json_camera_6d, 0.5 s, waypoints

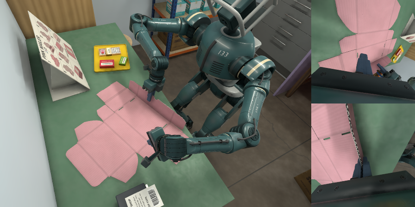R -29 -26 1004, -23 73 64, 64 -39 67, 3. L -19 151 775, -37 11 92, -40 -91 -6, 0. Base. Camera 823, 7 -61 -79
{"right": {"position": [-0.029, -0.026, 1.004], "rotation": [-0.737, -0.564, 0.374, 0.635, -0.388, 0.668], "gripper": 0.003}, "left": {"position": [-0.019, 0.151, 0.775], "rotation": [-0.836, 0.394, -0.382, -0.404, -0.913, -0.057], "gripper": 0.000}, "base": [0.000, 0.000, 0.000]}

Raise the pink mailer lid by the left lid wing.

{"right": {"position": [-0.002, -0.038, 1.015], "rotation": [-0.737, -0.563, 0.374, 0.636, -0.390, 0.667], "gripper": 0.000}, "left": {"position": [-0.020, 0.152, 0.775], "rotation": [-0.836, 0.394, -0.382, -0.404, -0.913, -0.057], "gripper": 0.001}, "base": [0.031, 0.000, 0.000]}
